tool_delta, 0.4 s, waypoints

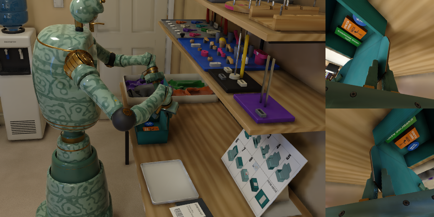R 65 771 1529, 18 80 57, -93 -6 37, 9. L 19 770 1801, 35 79 -50, 76 7 65, 10. Base. Camera 1689, 2 43 90, 100 -4 0

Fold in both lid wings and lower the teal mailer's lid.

R501510501520509527501 L501490501480509473499 B500500500
